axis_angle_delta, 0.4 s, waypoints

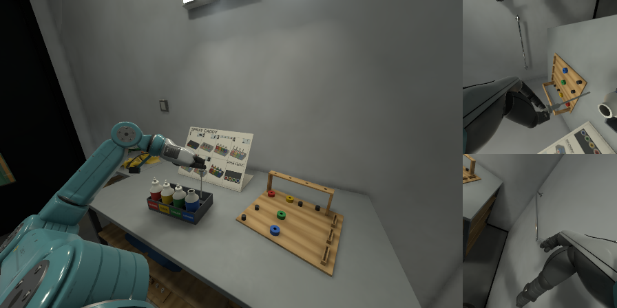R 332 -413 311, 0 0 -100, 100 0 0, 96, tips 15 -12 123, 21 106 124, 4 106 125. L 366 529 227, 74 30 -60, -42 90 -7, 0, tips 15 -36 124, 16 -57 125, 7 -45 62. Base. Head 55 21. Camera 177 76 453, 53 77 -35, 82 -57 0

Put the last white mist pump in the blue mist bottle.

right position: 0.1 0.0 0.0; rotation: 0.67 0.67 -0.31 0.1; thumb: 0.0 0.0 0.0; index: 0.0 0.0 0.0; middle: 0.0 0.0 0.0
left position: -3.5 2.9 2.5; rotation: 0.63 -0.68 -0.38 11.2; thumb: 0.1 -0.8 -0.3; index: 0.1 0.8 -0.3; middle: 0.0 0.0 0.0
base: 0.0 0.0 0.0
head: -0.1 0.0
